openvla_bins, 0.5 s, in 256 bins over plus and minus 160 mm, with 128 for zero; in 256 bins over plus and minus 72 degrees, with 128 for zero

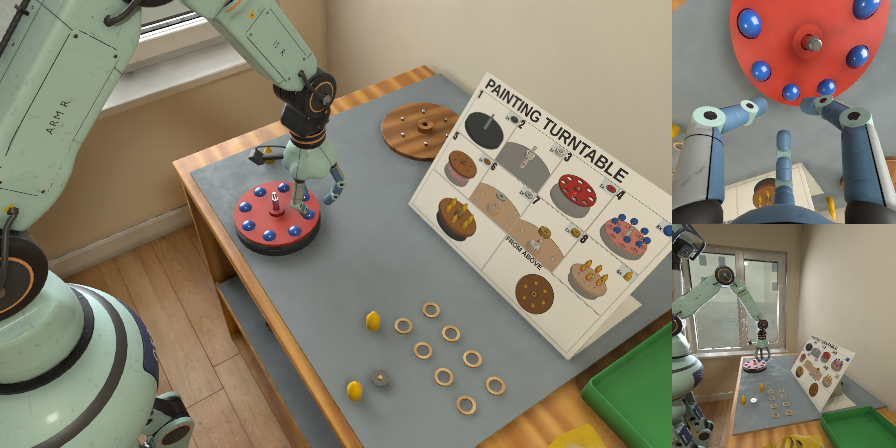R -45 -46 1024, 1 65 76, 42 -69 59, 41, tips 0 -28 147, 25 14 147, -25 14 146. Base. Camera 844, -1 -65 -76

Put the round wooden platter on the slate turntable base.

141 105 147 128 150 154 84 128 126 128 129 129 128 126 129 128 128 128 128
